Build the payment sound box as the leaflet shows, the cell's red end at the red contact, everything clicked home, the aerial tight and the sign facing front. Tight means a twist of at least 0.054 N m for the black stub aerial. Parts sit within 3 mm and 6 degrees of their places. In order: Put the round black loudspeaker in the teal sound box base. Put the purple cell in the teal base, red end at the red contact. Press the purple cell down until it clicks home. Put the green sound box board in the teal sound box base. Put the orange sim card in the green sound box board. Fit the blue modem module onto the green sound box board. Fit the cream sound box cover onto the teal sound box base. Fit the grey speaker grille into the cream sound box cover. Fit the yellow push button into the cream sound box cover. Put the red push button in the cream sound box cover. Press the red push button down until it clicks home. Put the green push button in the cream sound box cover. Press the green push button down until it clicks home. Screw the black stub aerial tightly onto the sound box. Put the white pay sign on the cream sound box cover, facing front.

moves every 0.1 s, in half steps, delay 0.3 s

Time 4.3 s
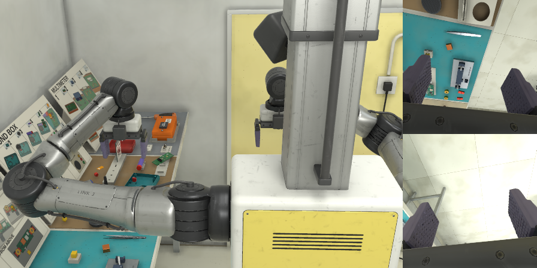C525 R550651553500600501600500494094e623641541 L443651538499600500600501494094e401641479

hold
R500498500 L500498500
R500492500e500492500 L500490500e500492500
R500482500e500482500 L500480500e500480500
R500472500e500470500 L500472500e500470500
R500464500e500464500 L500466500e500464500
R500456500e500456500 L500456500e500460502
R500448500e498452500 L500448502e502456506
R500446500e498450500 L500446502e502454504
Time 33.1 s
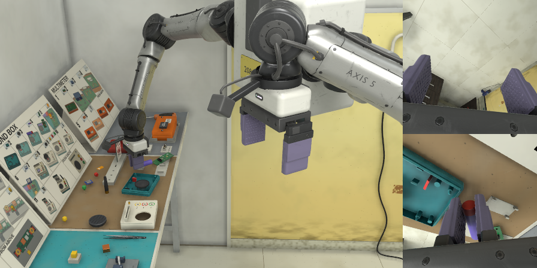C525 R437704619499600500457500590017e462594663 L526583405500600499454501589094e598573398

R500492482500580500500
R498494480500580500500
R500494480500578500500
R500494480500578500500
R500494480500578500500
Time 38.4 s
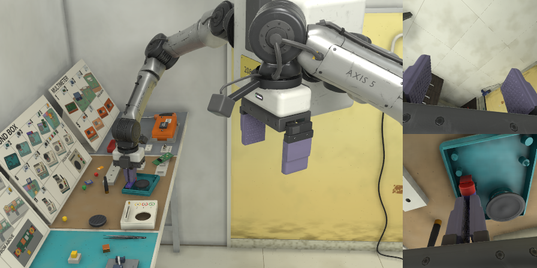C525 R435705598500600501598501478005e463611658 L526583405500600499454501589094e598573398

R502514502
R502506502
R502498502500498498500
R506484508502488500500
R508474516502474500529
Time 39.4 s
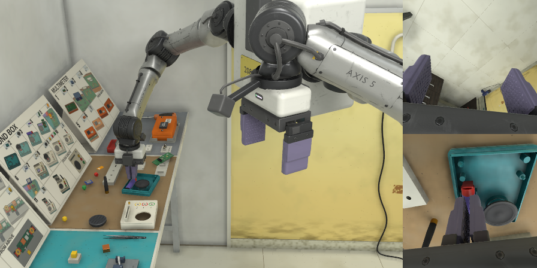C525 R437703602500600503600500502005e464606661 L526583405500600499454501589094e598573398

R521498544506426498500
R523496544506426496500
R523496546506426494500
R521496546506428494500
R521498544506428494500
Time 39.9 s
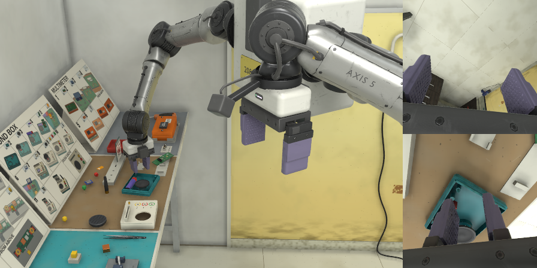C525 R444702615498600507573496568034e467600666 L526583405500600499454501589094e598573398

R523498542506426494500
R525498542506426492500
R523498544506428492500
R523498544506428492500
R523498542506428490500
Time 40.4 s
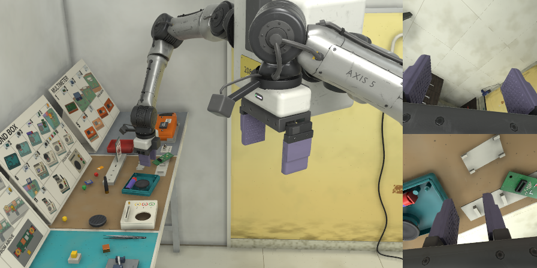C525 R450701626498599511516489598034e469593670 L526583405500600499454501589094e598573398

R525498544506426490500
R523498544506428490500
R523500544506432490500
R517508534504446490500
R510514526504462492500
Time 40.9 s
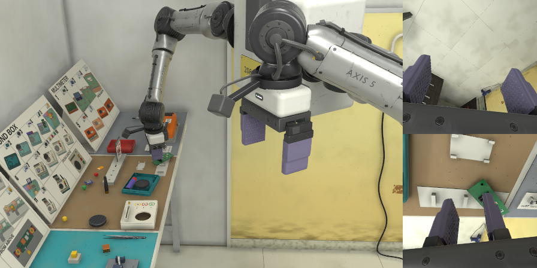C525 R455701636498599514459486590034e472588673 L526583405500600499454501589094e598573398

R506512512502482496500
hold
hold
R498500500
hold
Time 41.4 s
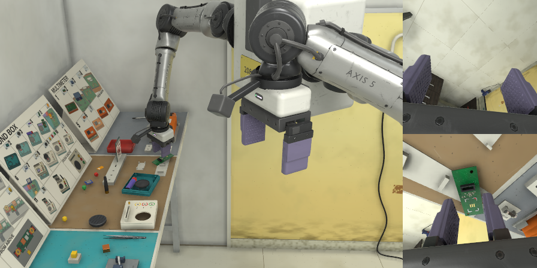C525 R459703643499599517429487569034e473587673 L526583405500600499454501589094e598573398

hold
R498512502498500498500
R498524506
R500528506498500498500
R502524504
R500516504
R500510502
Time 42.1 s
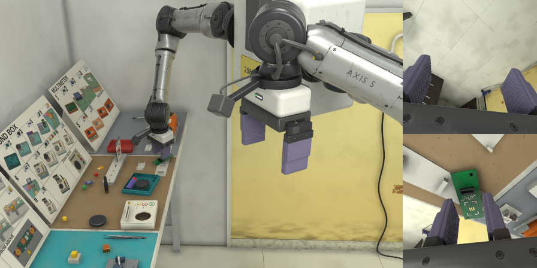C525 R458706643499599516429489570034e472590672 L526583405500600499454501589094e598573398

R500504500
R500502500
hold
R500500500500500500476
R500500500
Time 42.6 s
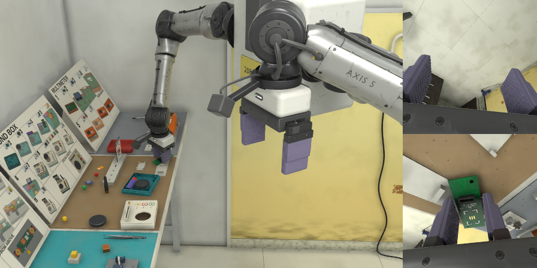C525 R458709644500599515429489570034e472592672 L526583405500600499454501589094e598573398

hold
hold
hold
hold
hold
hold
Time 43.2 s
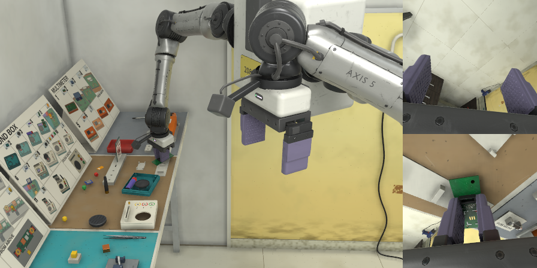C525 R458709644500599515429489570019e472592672 L526583405500600499454501589094e598573398

R496484484498510502500
R489472466496524504500
R479472438494546506500e488498492
R471482418490564508500
R464488407488574510500
R466490407486574508500
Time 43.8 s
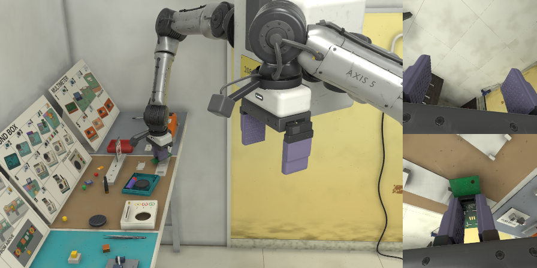C525 R456705638500599513442489581019e471591672 L526583405500600499454501589094e598573398

R466488411486574506500
R467490417488570504500
R475504436490554502500
R483516458494536502500
R494516480498518500500
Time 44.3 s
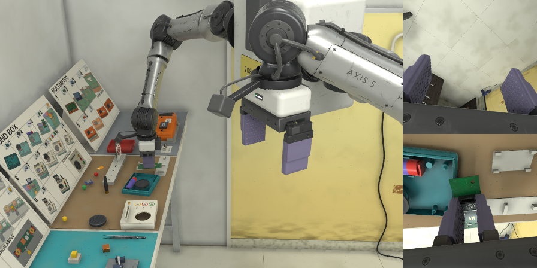C525 R446702613498600502509498600019e467598667 L526583405500600499454501589094e598573398

R498508494
hold
R500502502
hold
hold
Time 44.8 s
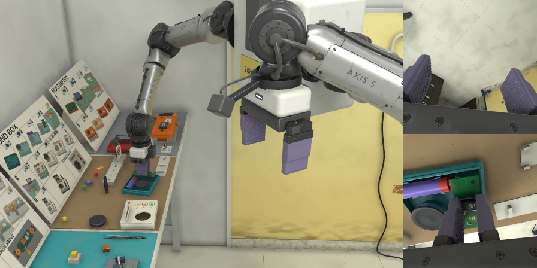C525 R445705609498600501521500598019e466602664 L526583405500600499454501589094e598573398

hold
R502502498
R504506496498500502500
R502508498
R500508500
R498506500
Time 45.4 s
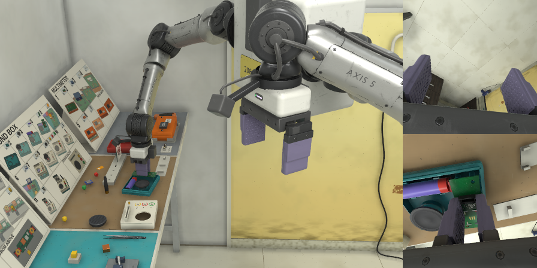C525 R445705609498600500520500598019e466603664 L526583405500600499454501589094e598573398

R500506500
R500504500
hold
hold
hold
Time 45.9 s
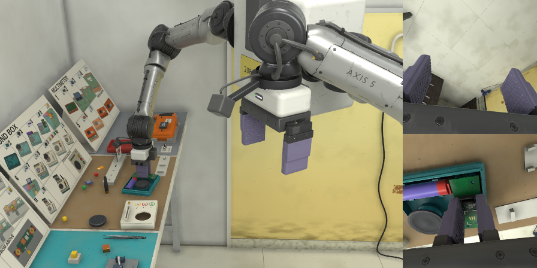C525 R445707609497600500520501598019e466604663 L526583405500600499454501589094e598573398

R500502500
R500502500500500500514
R500502500500500500507
hold
hold
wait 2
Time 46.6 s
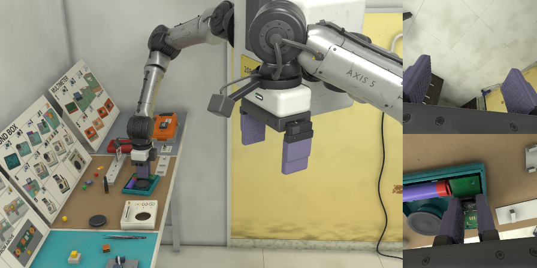C525 R445707609497600500520501598020e466604663 L526583405500600499454501589094e598573398

R500496500500502500500
R494478504500510500500
R482462512500522500503
R462468525500544500500
R447488533500564498500
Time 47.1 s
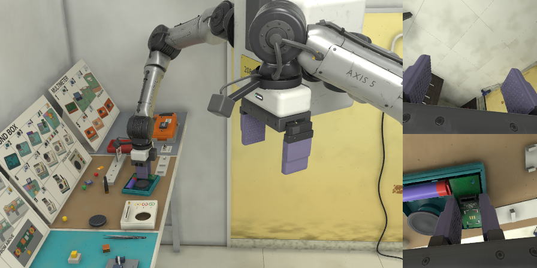C525 R445706609497600500523501597026e466603664 L526583405500600499454501589094e598573398

R439500533500576498500
R439502533500578500500e492498494
R439502535500578500500
R437502537498578500500
R439502535498576500500
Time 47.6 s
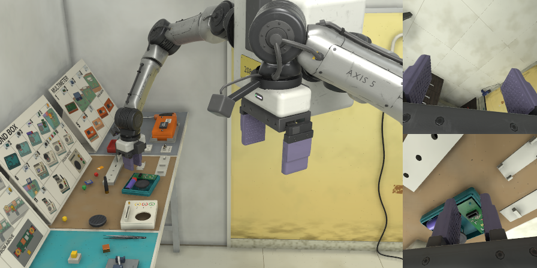C525 R432702616499600501570500571029e466600665 L526583405500600499454501589094e598573398

R439502537500576500500
R437502535500576500500
R435502535500578500500
R437502535500576500500
R441502535502574500500
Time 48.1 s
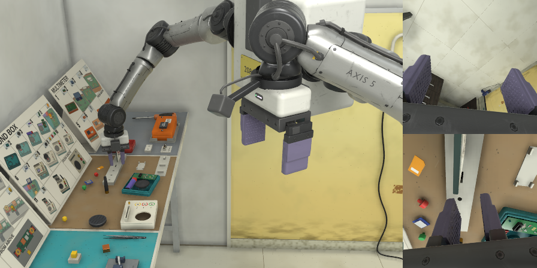C525 R415703627500600501600500503029e464602663 L526583405500600499454501589094e598573398

R454510527502558500500
R468518517500538500500
R486516508500518502500
hold
R500502502
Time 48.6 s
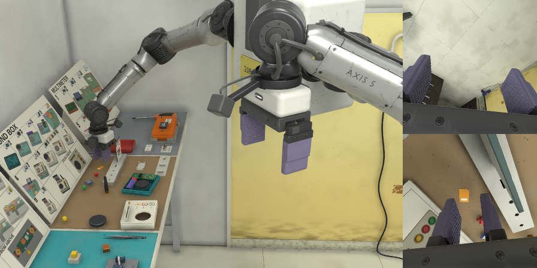C525 R403705633501600501589499455029e461607658 L526583405500600499454501589094e598573398

R500500500500500500500
R500502500
R498512500
R498524502e492512486
R498528500
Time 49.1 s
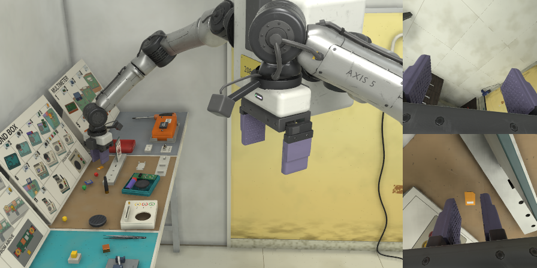C525 R402706634500600501588500452029e461608657 L526583405500600499454501589094e598573398

R498524500
R500518500
R500512502
R500508500
hold
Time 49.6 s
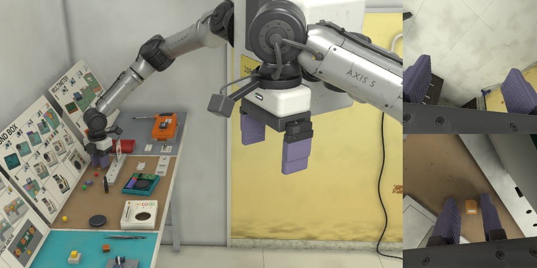C525 R402711634501600501588500452029e460612654 L526583405500600499454501589094e598573398

hold
R500502500
R500502500500500500479
hold
hold
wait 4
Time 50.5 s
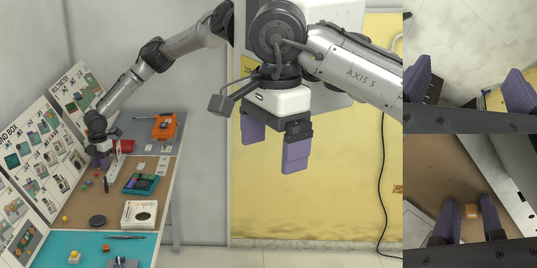C525 R402712634501600501588500452024e460612653 L526583405500600499454501589094e598573398

hold
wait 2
R502478498
R504454496500496500500
R518442490500476500500
R538450481500456500500
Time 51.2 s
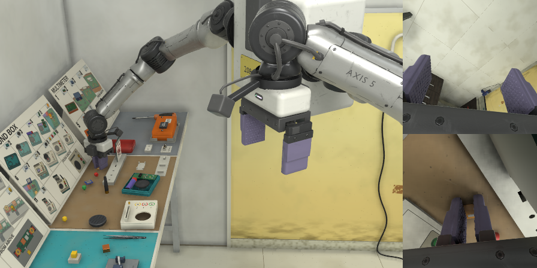C525 R402711634501600501588500452014e460612654 L526583405500600499454501589094e598573398

R558470471500438498500
R565488465500430498500
R567498461500424498500
R567500463500424500500
R567502463500426500500
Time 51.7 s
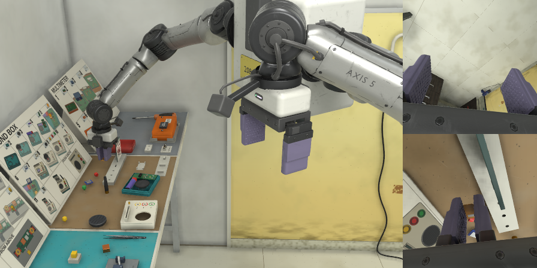C525 R411701629500600502599500485014e463601662 L526583405500600499454501589094e598573398

R565500463500426500500
R565500463500426498500
R565498463500424498500
R565498463500424498500
R565498465500426500500
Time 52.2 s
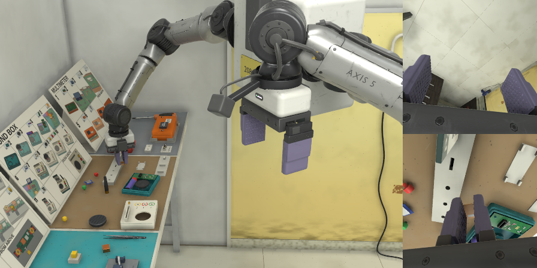C525 R428701619499600502587500550014e466599665 L526583405500600499454501589094e598573398

R563504467498428500500e498502498
R559512469500434500500
R540524477500454500500
R522534488500476498500
R508528496
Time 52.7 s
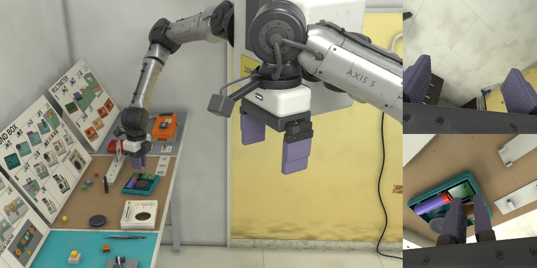C525 R444701610498600500538500593014e466600665 L526583405500600499454501589094e598573398

R502512498
hold
hold
hold
R500504500
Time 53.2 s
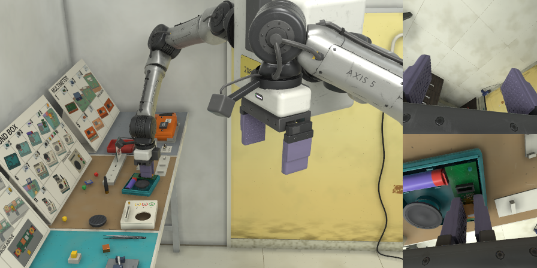C525 R448707608499600500522500597014e466604663 L526583405500600499454501589094e598573398

R500506500
R500506500
hold
hold
hold
R500500500500500502500
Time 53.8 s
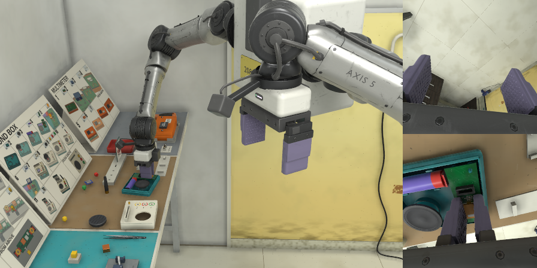C525 R448708608499600500522500597014e466604663 L526583405500600499454501589094e598573398

R500500498
hold
hold
hold
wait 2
R500498502500500498500
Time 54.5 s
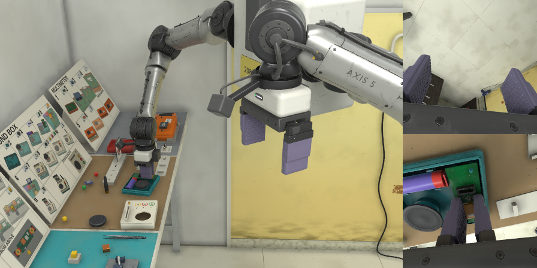C525 R448708608498600500522500597014e466604663 L526583405500600499454501589094e598573398

hold
R500500502
hold
hold
hold
R502500498
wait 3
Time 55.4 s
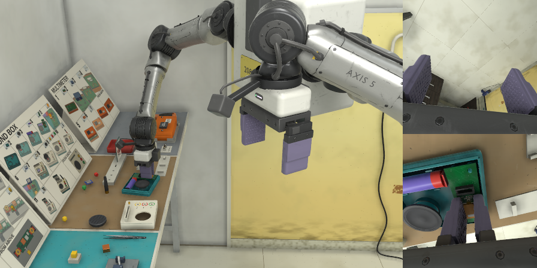C525 R449707608499600500522500597014e466604663 L526583405500600499454501589094e598573398

hold
R500500500500500502500
R498500500
hold
hold
hold
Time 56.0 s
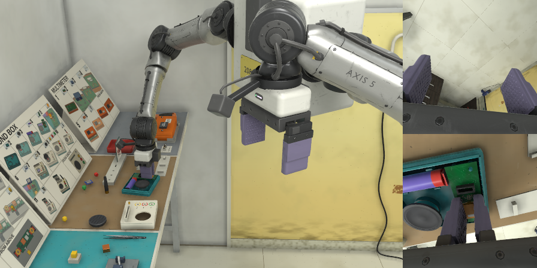C525 R449707608498600500522500597014e466604663 L526583405500600499454501589094e598573398

hold
R500500502500500500515
R500500502500500500506
hold
hold
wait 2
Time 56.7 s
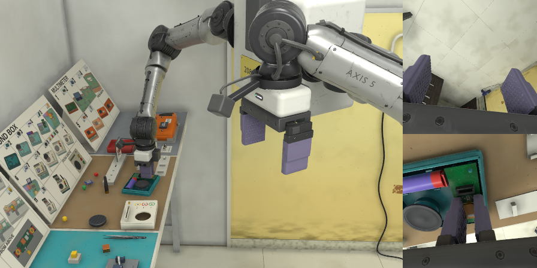C525 R449707608498600500522500597014e466604663 L526583405500600499454501589094e598573398

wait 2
R500498500
R498494500500498500500
R490482498500488500500
R478474498500474500514
R462478499500452500500
R450490497500434500500
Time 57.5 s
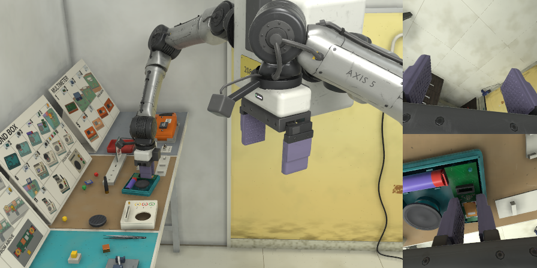C525 R448706608498600500519500598020e466603664 L526583405500600499454501589094e598573398

R444498495500426500500
R442500495500424500500
R442498497500424500500
R444496497502424500500
R446498495502424500500e478500478
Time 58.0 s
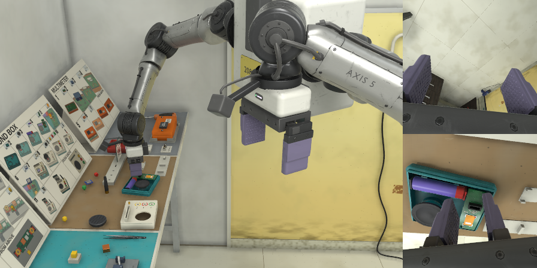C525 R435703607498600499465500594034e462602661 L526583405500600499454501589094e598573398

R444498495500422500500
R440498495500422500500
R442500497500422500500
R444500497500424500500
R444500497500424500500
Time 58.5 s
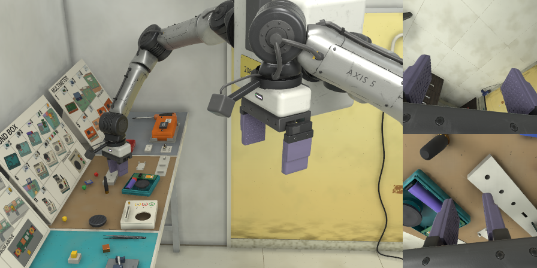C525 R421702606499600499414500551034e457603656 L526583405500600499454501589094e598573398

R442500497500424500500
R442500495500424500500
R444500497500424502500
R448502497500426502500e477504468
R458510499500442500500
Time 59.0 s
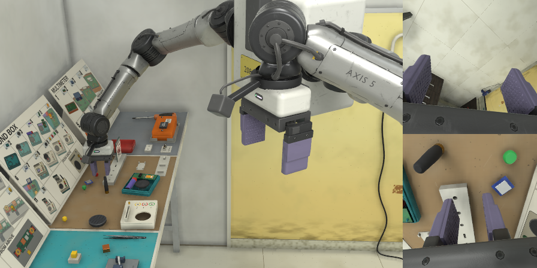C525 R406703606501600499401501486034e452606649 L526583405500600499454501589094e598573398

R468516497500460500500
R486514498500480500500
hold
hold
hold
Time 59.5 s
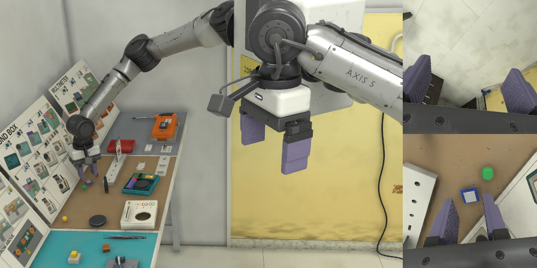C525 R396705605502600499417501445034e448608642 L526583405500600499454501589094e598573398

R500512500
R502524500
R502528500
R502524500
R500516500
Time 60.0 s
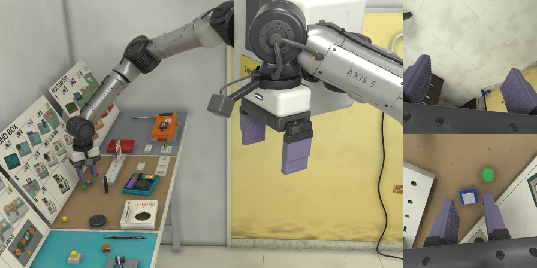C525 R396708605501600499417500444034e448610641 L526583405500600499454501589094e598573398

R500510500
hold
hold
R500500500500498502480
hold
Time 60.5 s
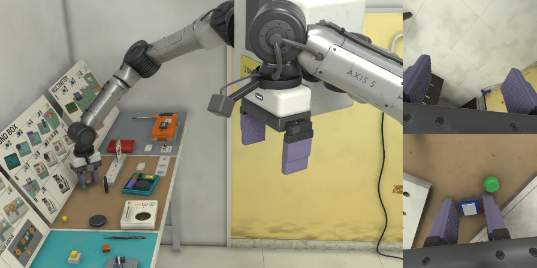C525 R396711605501600499417500445034e448612639 L526583405500600499454501589094e598573398

R502500500500500500500
hold
hold
hold
hold
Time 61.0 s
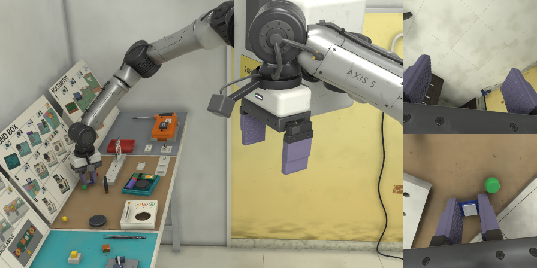C525 R397711605501600499417500444023e448612639 L526583405500600499454501589094e598573398

hold
R502478502500502500500
R508458502500506500500
R536452507500520500500
R570464509500536500500
R596480510500548498500
R604490508500554498500
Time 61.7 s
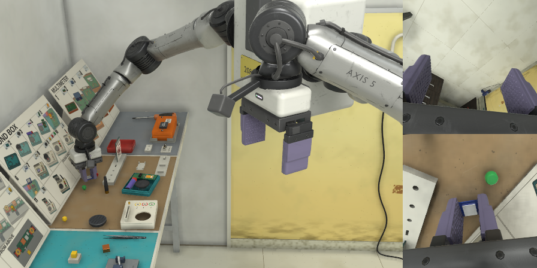C525 R401704606500600499412500452023e450607645 L526583405500600499454501589094e598573398

R604494508500556498500
R604494510500556500500
R602494512500554500500
R596496512500552500500
R570508509500538498500
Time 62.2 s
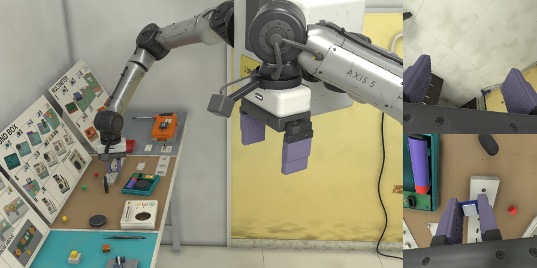C525 R425701608500600499400500493023e458601658 L526583405500600499454501589094e598573398

R542520503500524498500
R516520500
R506514500
hold
hold
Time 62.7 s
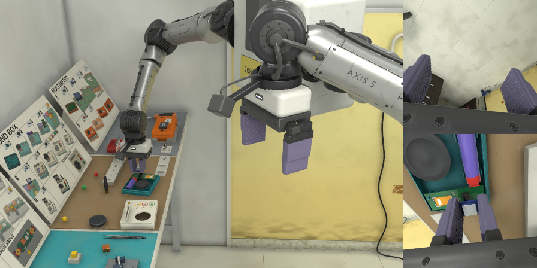C525 R441703609500600499403500522023e463600663 L526583405500600499454501589094e598573398

hold
R500502498
R502506498
R504508498498500502500
R504510500e496500496
R502508500500500500500
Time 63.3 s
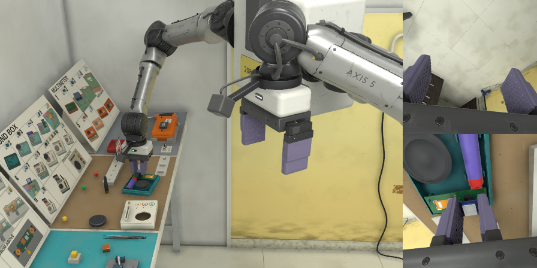C525 R441705609500600499403500522023e463601662 L526583405500600499454501589094e598573398

hold
hold
hold
R498504500
R500508500
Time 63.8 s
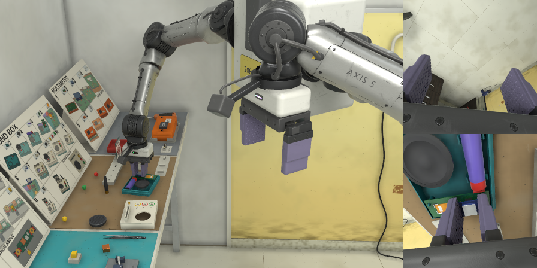C525 R442706609500600499403500522023e462601661 L526583405500600499454501589094e598573398

R500510500
R500510500
hold
hold
R500508500
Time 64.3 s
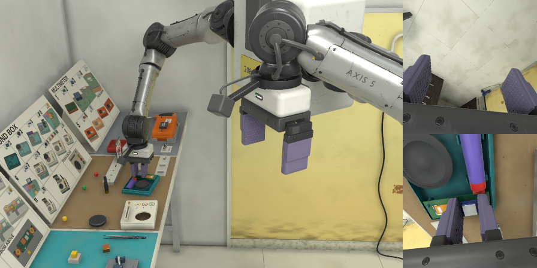C525 R441707609500600499403500522023e462602661 L526583405500600499454501589094e598573398

R500506500500500500514
R500506500500500500507
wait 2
R500500498
R500484494
R502466482
